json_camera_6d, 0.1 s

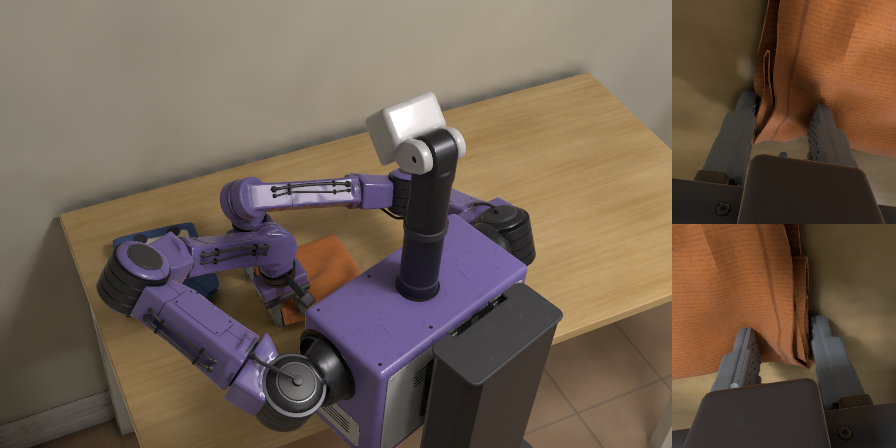R -154 92 1964, 9 66 74, -88 40 -25, 40. L -93 175 1881, 11 65 75, 88 -41 23, 41. Base. Camera 1466, 3 -71 -70
{"right": {"position": [-0.154, 0.092, 1.964], "rotation": [0.458, 0.635, -0.622, -0.884, 0.396, -0.247], "gripper": 0.040}, "left": {"position": [-0.093, 0.175, 1.881], "rotation": [-0.460, -0.637, 0.618, 0.881, -0.415, 0.228], "gripper": 0.041}, "base": [0.000, 0.000, 0.000]}

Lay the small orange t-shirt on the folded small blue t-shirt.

{"right": {"position": [-0.151, 0.092, 1.967], "rotation": [0.458, 0.635, -0.622, -0.882, 0.409, -0.233], "gripper": 0.035}, "left": {"position": [-0.090, 0.177, 1.884], "rotation": [-0.460, -0.632, 0.624, 0.877, -0.431, 0.211], "gripper": 0.035}, "base": [0.000, 0.000, 0.000]}
